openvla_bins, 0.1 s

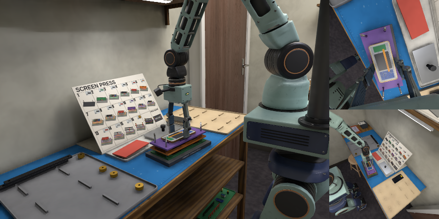R 55 81 940, 5 96 28, -69 -17 70, 65. Base. Camera 430, -5 -96 -28

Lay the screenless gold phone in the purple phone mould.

128 128 128 128 128 128 147 128 128 128
